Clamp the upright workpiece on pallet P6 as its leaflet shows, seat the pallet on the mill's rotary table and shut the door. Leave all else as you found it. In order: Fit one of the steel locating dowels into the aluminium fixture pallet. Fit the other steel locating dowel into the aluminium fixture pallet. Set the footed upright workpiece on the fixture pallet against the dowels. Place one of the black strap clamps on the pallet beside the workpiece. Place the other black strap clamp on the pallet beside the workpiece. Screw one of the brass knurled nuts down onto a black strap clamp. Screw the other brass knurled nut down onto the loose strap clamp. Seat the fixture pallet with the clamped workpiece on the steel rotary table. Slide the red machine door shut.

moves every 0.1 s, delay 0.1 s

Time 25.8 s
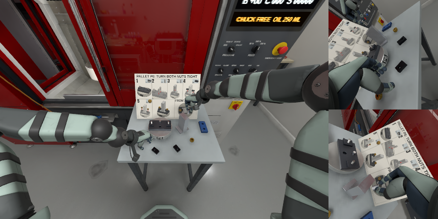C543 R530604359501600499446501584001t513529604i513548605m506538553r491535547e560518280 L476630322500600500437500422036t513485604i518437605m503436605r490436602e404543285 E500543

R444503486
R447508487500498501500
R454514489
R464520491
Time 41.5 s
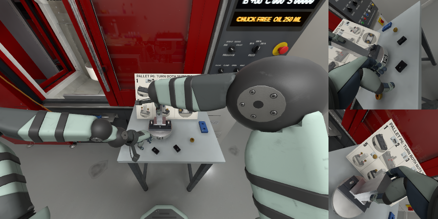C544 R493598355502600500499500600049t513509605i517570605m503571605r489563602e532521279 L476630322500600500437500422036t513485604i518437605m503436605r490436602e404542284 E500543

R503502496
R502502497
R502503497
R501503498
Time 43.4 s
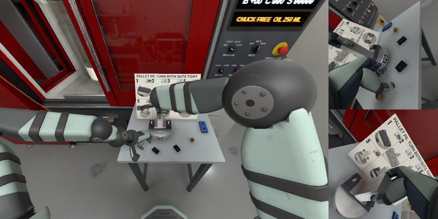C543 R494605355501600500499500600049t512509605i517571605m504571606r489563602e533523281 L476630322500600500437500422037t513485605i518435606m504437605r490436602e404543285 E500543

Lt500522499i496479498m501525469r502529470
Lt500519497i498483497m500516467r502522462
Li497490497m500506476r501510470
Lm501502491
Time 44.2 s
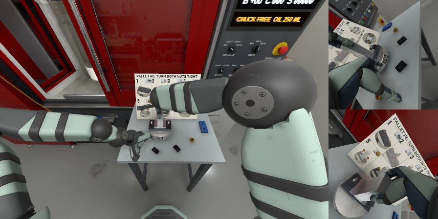C543 R494605355501600500499500600049t512509605i517571605m504571605r489563602e532522281 L476630322500600500437500422061t513511603i513411604m505463563r491467557e404543285 E500543

hold
R501498499
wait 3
R501497498500500500500
hold
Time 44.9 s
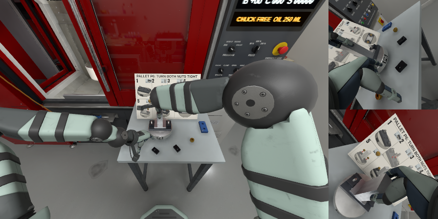C544 R494605355501600500499500600049t513509605i517570605m504571605r489563602e533522281 L476630322500600500437500422061t513511603i513411604m505463562r491466555e404543285 E500543

R501498499
hold
R501497498
hold
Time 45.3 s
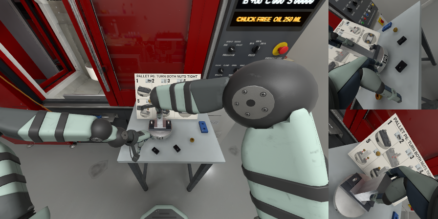C544 R494605355502600500499500600049t513509605i517570605m504571605r489563602e533522281 L476630322500600500437500422061t513511603i513411604m505463562r491466555e404542284 E500543

hold
hold
R501499498t503538489i499474495m500484497 L506495498t500499500i499506501
R501501498t501517498i500489499m500493499 L513491497t500496501i499510501
Rt500499500i501500500m501500500 L522496497t500493501i500512501
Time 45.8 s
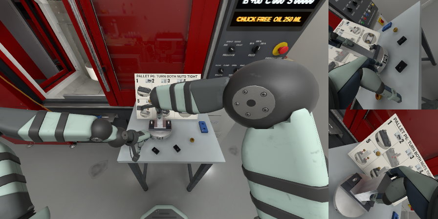C544 R494605355502600500499500600049t513509605i517571605m504571605r489563602e533522281 L477629322500600500437500422060t513510603i513413604m505463562r491466555e405542285 E500543

R501499498i501501500m500501500r500501500 L526506497t500490501i500511501
R501493499r500502500 L522512498t500489500i500510500
R501484499t500500499i499500500m500501500 L514513499t500489500i500511500
R502473498500501500500t500498500i499501500m500502500r500503500 L507510498t500489500i500506500
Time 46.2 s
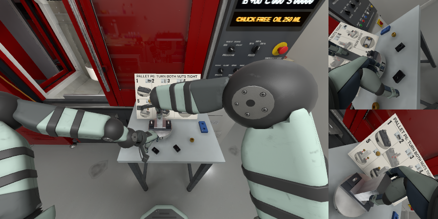C544 R493604355501600499499501600054t513506605i518573605m504573606r489564602e532522281 L485630321500600500437500422042t513500605i513427605m505463562r491466555e414540290 E500543

R507468495500503500500t500495499i500506500m500505500r500507500 L503506498t500489500i500505500
R520473489500509500500t500491500i500510500m500508500r500512500 Lt500497500i500504500
R534480484500515500500t500492500i500510500m500510500r500514500 Lt501484498i502519496m500500498r500500498
R544488481500520500500t500493500i500509499m500509499r500512500 L502500499t500501500i500501500m499500500r501500500
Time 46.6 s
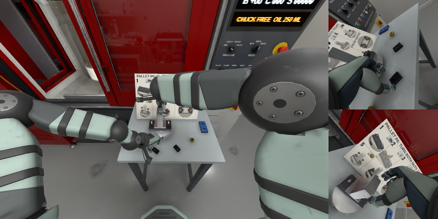C543 R497593353501600500505500600064t513502604i517578606m504578606r489571602e535517276 L487633321500600500437500422027t513488604i513435605m505463562r491466555e417542293 E500543

R548494479500522500500t500497500i500504499 Lt500498500m500500501r500500501
R550499478500524500500i500501500m500501500 Lm500500501r500500501
R549502478500524500500t500501500i500498500m500499500
R548505478500524500500m500497500 L500499499
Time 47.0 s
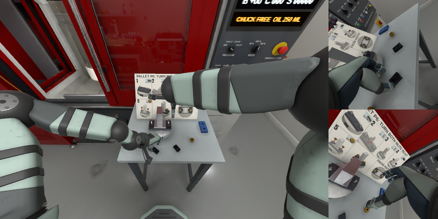C543 R515590345501600499535500594078t513495604i517587605m504586605r489583603e541512269 L487634321500600500437500422023t513485604i513437605m505463562r492466555e417542293 E500543

R547508478500523500500i500497500
R547513478500523499500
R545518479500521499500
R537524483500517500500
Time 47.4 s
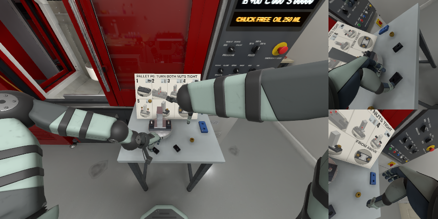C543 R535594337501600500564500577074t513496604i517583605m504583605r489583603e547510266 L487633321500600500437500422023t513485604i513436605m505463562r492466555e417542293 E500543

R529529486499513500500
R521531490499508500500
R513529493500504500500
R508524495
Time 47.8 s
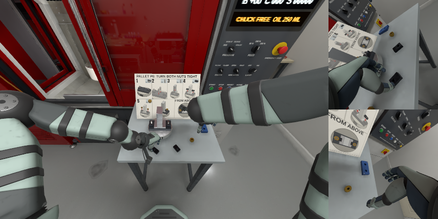C543 R548605331501600499578500563074t513496604i517583605m504583605r489583603e551512270 L487633321500600500437500422023t513485604i513436605m505463562r492466555e416542293 E500543

R505518496500501499500
R504512497
R502507498
R501503498
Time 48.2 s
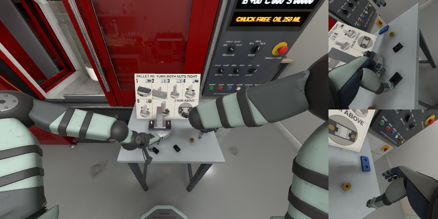C543 R551613330501600499579500561074t513496604i517583605m504583605r489583603e551514275 L487633321500600500437500422023t513485604i513436605m505463562r492466555e416542293 E500543

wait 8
R500500499
hold
hold
R500499499
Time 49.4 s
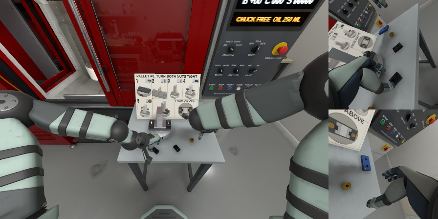C543 R551614330501600499579500561074t513496604i517583605m504583605r489583603e551515276 L487633321500600500437500422023t513485604i513436605m505463562r492466555e416542293 E500543

hold
L500500499
L500504499500500501500
L500509500
L500514500501499501500
L500516500
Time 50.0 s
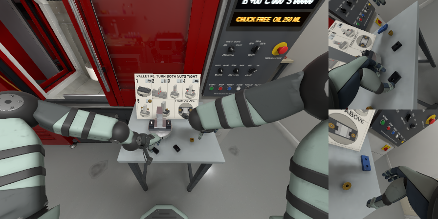C543 R551614330501600499579500561074t513496604i517583605m504583605r489583603e551515276 L487636322499600500437500422023t513485604i513436605m505463562r492466555e417543294 E500543

L500515500
L500512499
L500508499
L501505499
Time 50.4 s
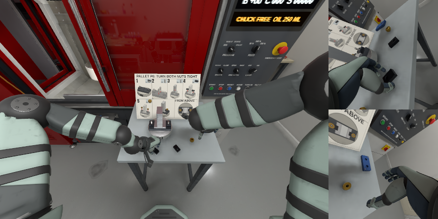C543 R551614330501600499579500561074t513496604i517583605m504583605r489583603e551515276 L487642322499600501438500422023t513485604i513436605m505463562r492466555e418547297 E500543

L501502499
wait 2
Lt500496500i500503500
Lt500495500i500505500
hold
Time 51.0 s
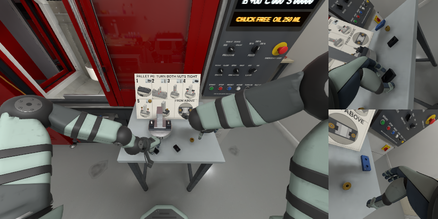C543 R551614330501600499579500561074t513496604i517583605m504583605r489583603e551515276 L487643322499600501438500422022t513484604i513437605m505463562r492466555e419548297 E500543

Lt500495500i500505500
Lt500496500i500505500
Lt500496500i500505500
Lt500496500i500505500
Lt500496500i500506500
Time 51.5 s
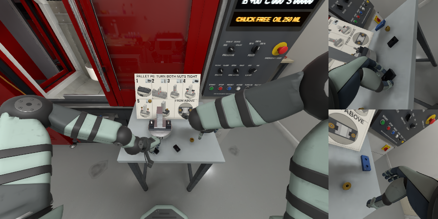C543 R551614330501600499579500561074t513496604i517583605m504583605r489583603e551515276 L487643322499600501438500422013t513479605i513443606m505463562r492466555e419548297 E500543

Lt500496500i501506500
Lt500501500i501507500
Lt500496499i501506498
Lt501489497i502512496m500500498r500500498
Lt502481494i503516493m500500497
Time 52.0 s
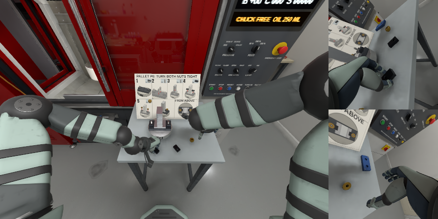C543 R551614330501600499579500561074t513496604i517583605m504583605r489583603e551515276 L487643322499600501438500422011t513478605i513446606m505463562r492466555e419548297 E500543

Lr500500497
Lt502481494i502516494m500500497
Lt502483495m500500497r500500498
Lr500500498
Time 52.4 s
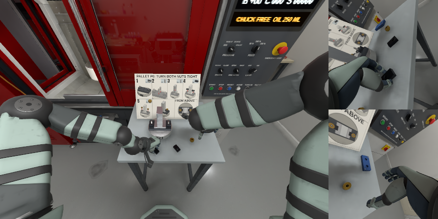C543 R551614330501600499579500561074t513496604i517583605m504583605r489583603e551515276 L487643322499600501438500422008t513476604i514447605m505463559r492466553e419548297 E500543

hold
Lm500500497r500500498
L500497499
L500492499r500500498
L500484499t502482494m500500498r500499498
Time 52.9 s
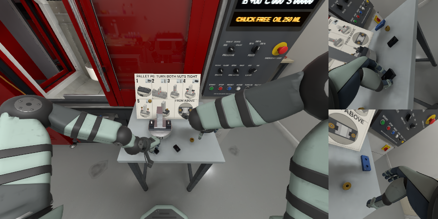C543 R551614330501600499579500561074t513496604i517583605m504583605r489583603e551515276 L487643322499600501438500422009t513476604i513447605m505463555r492466550e419548297 E500543

L500477499e496487491
L499470500500499500500e494483488
L496464503500497500500e493479484
L490460511500493500500m500499499r500499499
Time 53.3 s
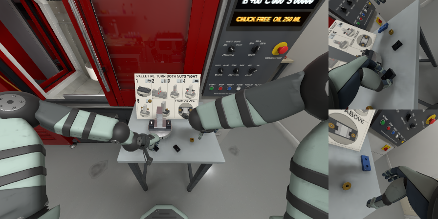C543 R551614330501600499579500561074t513496604i517583605m504583605r489583603e551515276 L487634322499600501438500422008t513476604i513447605m506463553r492465548e417542293 E500543

L483459520500489500500
L480463529500483500500
L481471537500477500500
L486482542500475500500
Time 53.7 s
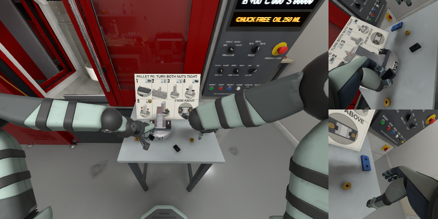C543 R551614330501600499579500561074t513496604i517583605m504583605r489583603e551515276 L481618330499600501451500413009t513476604i513447605m506462552r492464547e414533285 E500543

L493491541500476500500
L498498537500478500500
L502502531500481499500e527507517
L505505524501486499500e524510516
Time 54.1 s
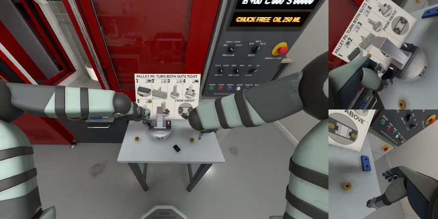C543 R551614330501600499579500561074t513496604i517583605m504583605r489583603e551515276 L476614347500600500483499401009t513476604i513447605m506462552r492464547e423531288 E500543

L508508516501491500500e522510514
L509508510501495501500
L508505505500498500500
L504502502
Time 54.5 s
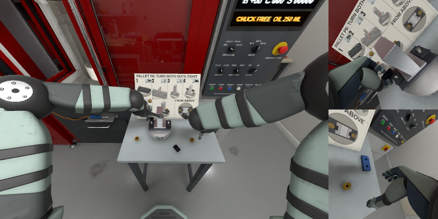C544 R551614329501600499579500561074t513496604i517583605m504583605r489583603e551515276 L479617355500600500499500400009t513476604i513447605m506462552r492464547e432534293 E500543

hold
L500499499501500500500
hold
hold
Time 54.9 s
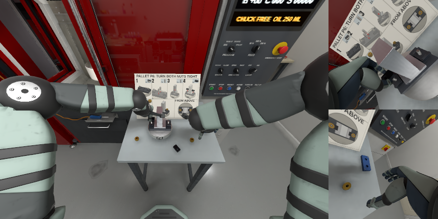C543 R551614329501600499579500561074t513496604i517583605m504583605r489583603e551515276 L480618356500600500499500400009t513476604i513447605m506462552r492464547e433535294 E500543

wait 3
L500500498
L502501497499500500500
L503502497498499500500
L503503497
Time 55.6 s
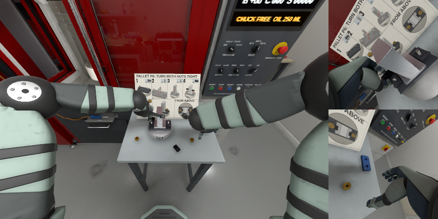C543 R551614329501600499579500561074t513496604i517583605m504583605r489583603e551515276 L480618356500600500499500400009t513476604i513447605m506462552r492464547e433535294 E500543

L502503498
L501504498
L500504498
L499505498
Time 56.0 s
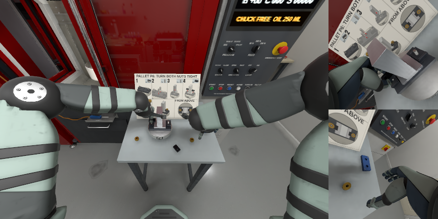C543 R551614329501600499579500561074t513496604i517583605m504583605r489583603e551515276 L481620355500600498500498400009t513476604i513447605m506462552r492464547e434535295 E500543

L500505499
L500505499
L500504499
L500504498500500499500
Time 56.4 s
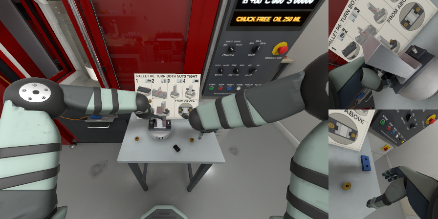C544 R551614329501600499579500561074t513496604i517583605m504583605r489583603e551515275 L481622355500600498500498400009t513475604i513447605m506462552r492464547e435536296 E500543

L500504498
L500504498
L500503498
L500503498
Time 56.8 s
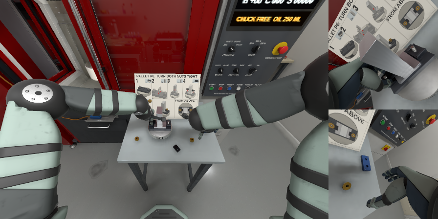C544 R551614329501600499579500561074t513496604i517583605m504583605r489583603e551515275 L481624355501600498500498400009t513475604i513446605m506462552r492464547e434538296 E500543

hold
L500499499
L500499499
hold
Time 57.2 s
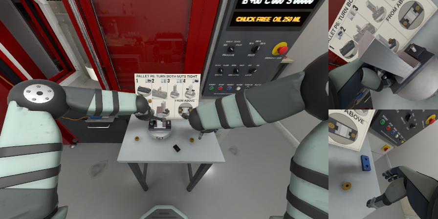C543 R551614330501600499579500561074t513496604i517583605m504583605r489583603e551515276 L481624355501600498500498400009t513475604i513446605m506462552r492464547e434538297 E500543

hold
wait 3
Rt500499500i500501500m500494500r500499500
Rt499497500i498503500m500480495r500484498
Rt500495499i497505499m501462479r501462486
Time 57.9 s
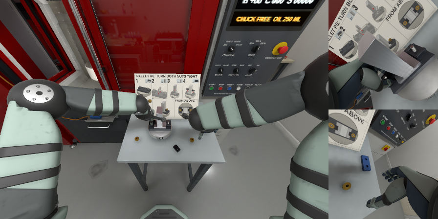C543 R551614329501600499579500561073t513496604i517584605m504580605r489582602e551515276 L481624355501600498500498400009t513475604i513446605m506462552r492464547e435538296 E500543

Rt500495499i496504499m501462464r502455466
Rt500496499m501475464r502468457
Rm500492480r502488467
Rm501497491r501498484
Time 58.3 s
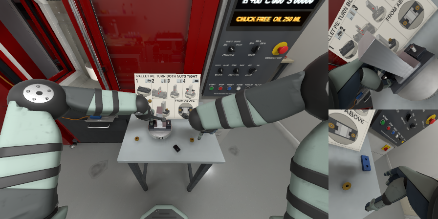C543 R551614329501600499579500561060t513490603i513589604m505538568r491534565e551515276 L481624355501600498500498400009t513475604i513446605m506462552r492464547e435538296 E500543

hold
Rm500499497
hold
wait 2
Rt500507502i500498501 Lt501488497i502512497
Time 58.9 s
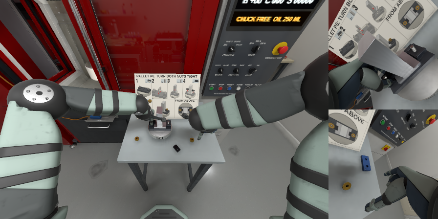C543 R551614329501600499579500561060t513490603i513589604m505537562r492533556e551515276 L481624355501600498500498400009t513475604i513446605m506462552r492464547e435538296 E500543

Rt500511501i500495501 Lt500496499i500504499
Rt500513501i500492501 Lt500501500i500499500
Rt500512500i500490501
Rt500511500i500490500 Lt500501500
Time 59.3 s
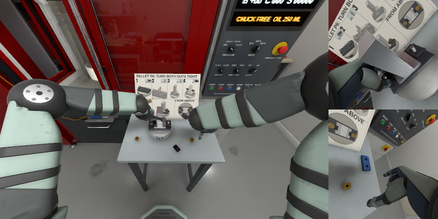C543 R551614329501600499579500561048t513499605i513583605m505537562r492533556e551515276 L481624355501600498500498400010t513476604i512445606m506462552r492464547e434538297 E500543

Rt500511500i500489500 Lt500501500i500499500
Rt500506500i500489500 Lt500503500i500497500
Rt500504500i500493500 Lt500507500i500492500m500501503r500501503
Rt500502500i500495500 Lt500509500i500490500m500501505r500501504
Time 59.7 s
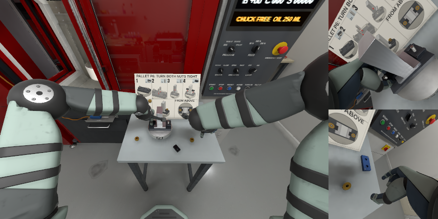C543 R551614329501600499579500561029t513512605i513570605m505537562r492533556e551515276 L481624355501600498500498400013t513478604i512443606m506462552r492464547e434538297 E500543

Ri500496500 Li500493500r500500505
Rt500499500i500499500 Lm500500505r500501505
Rt501511498i501488498m500500499r500500499 Lm500500505r500501504
Rt500501500i499499500m501500500 Lr500501503
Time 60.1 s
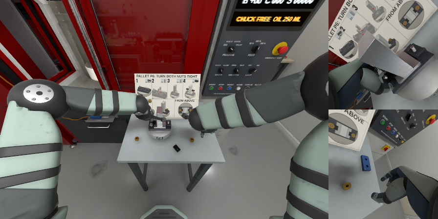C543 R551614329501600499579500561025t513513605i513565605m505537562r492533556e551515276 L481624355501600498500498400025t513486604i512435606m506463558r492465552e435538297 E500543

Rt500507499i500493499 Lm500500503
R500498499t499497501i499505501m500500501 L500497498
R498492498r500500501 L499489498
R493486498 L496482497
